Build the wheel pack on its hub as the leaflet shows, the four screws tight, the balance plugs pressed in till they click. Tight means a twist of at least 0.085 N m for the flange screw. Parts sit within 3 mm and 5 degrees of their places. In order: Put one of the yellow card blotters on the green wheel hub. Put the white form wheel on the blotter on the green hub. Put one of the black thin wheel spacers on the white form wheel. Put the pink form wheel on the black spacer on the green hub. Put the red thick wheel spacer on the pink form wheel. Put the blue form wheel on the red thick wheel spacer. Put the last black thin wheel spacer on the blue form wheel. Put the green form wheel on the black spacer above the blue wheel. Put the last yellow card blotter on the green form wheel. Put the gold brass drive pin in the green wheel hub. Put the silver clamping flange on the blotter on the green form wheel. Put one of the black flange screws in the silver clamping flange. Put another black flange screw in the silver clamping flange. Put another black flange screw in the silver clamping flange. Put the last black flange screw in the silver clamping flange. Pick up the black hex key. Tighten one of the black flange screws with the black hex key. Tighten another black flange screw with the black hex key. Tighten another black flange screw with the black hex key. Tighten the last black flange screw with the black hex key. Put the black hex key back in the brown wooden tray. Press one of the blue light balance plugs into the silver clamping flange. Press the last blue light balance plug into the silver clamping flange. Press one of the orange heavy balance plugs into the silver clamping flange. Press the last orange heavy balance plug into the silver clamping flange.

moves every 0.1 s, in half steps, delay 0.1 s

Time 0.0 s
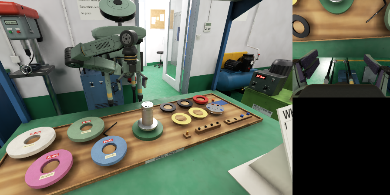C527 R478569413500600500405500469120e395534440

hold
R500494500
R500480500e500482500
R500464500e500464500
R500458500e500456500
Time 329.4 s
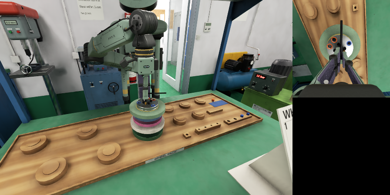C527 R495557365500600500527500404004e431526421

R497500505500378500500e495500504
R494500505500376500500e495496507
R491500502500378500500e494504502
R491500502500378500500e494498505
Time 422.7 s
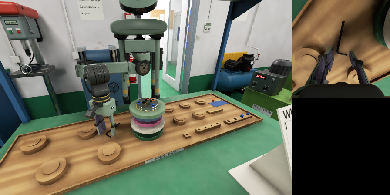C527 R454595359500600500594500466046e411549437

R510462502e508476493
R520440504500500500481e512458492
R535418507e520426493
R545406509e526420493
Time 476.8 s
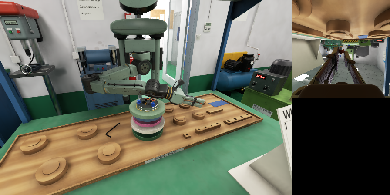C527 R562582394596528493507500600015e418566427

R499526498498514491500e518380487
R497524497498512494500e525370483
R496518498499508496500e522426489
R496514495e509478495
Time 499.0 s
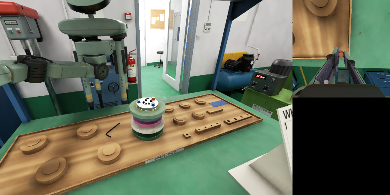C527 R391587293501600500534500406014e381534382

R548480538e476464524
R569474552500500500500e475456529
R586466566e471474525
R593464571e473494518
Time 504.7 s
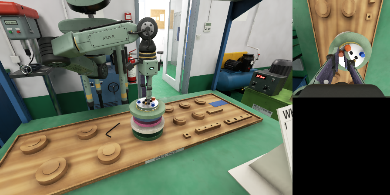C527 R498561375500600500536500407016e410519381

hold
R501498502
R501494502
R507484502
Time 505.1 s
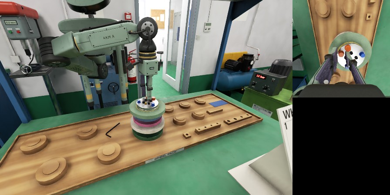C527 R498560375500600500536500407022e410518381

R515470503
R531462502500500500540
R551466504500500500540
R566474503500500500540e569486509
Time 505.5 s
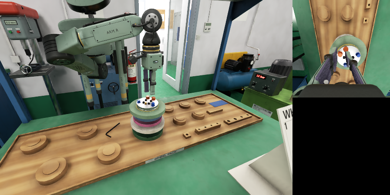C527 R503554376500600500535500406026e414517381

R572482501500500500540e571488512
R564486500500500500540e561494513
R547492499499500498540
R527496501499500498540
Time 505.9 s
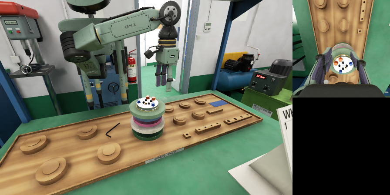C527 R517550376499600501535501407059e429514383

R511500501499500498533
hold
hold
hold
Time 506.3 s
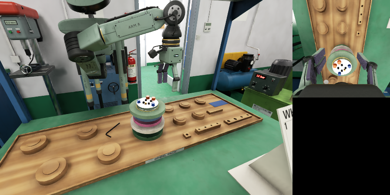C527 R519550376500600500535500406094e433515384

hold
hold
R499500498
hold
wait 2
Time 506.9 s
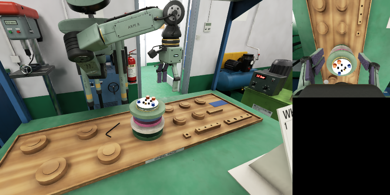C527 R519550376500600500535500406096e433515384

hold
hold
hold
hold
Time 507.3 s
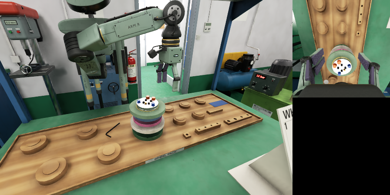C527 R519550376500600500535500406096e433515384

hold
hold
hold
hold
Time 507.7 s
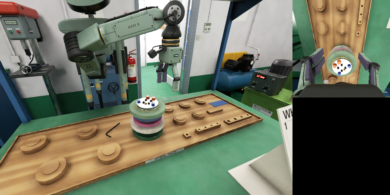C527 R519550376500600500535500406096e433515384

done
